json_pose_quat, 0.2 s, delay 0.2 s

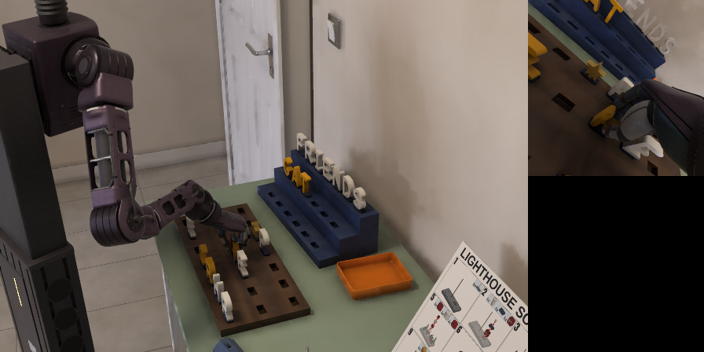R 301 -246 60, 5 -2 -100, 93 -36 6, 12, tips 13 25 105, 21 49 106, 5 49 106, -8 34 55, -18 33 50. Base. Camera -541 -1447 1063, 54 69 -48, 77 -64 -4
{"arm": {"position": [0.301, -0.246, 0.060], "rotation": [0.023, 0.825, 0.564, 0.017], "gripper": 0.012, "thumb": [0.013, 0.025, 0.105], "index": [0.021, 0.049, 0.106], "middle": [0.005, 0.049, 0.106], "ring": [-0.008, 0.034, 0.055], "little": [-0.018, 0.033, 0.050]}, "base": [0.000, 0.000, 0.000]}

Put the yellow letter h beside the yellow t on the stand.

{"arm": {"position": [0.301, -0.246, 0.059], "gripper": 0.000, "thumb": [0.015, 0.047, 0.097], "index": [0.019, 0.039, 0.102], "middle": [0.004, 0.040, 0.101], "ring": [-0.008, 0.034, 0.053], "little": [-0.017, 0.033, 0.048]}}
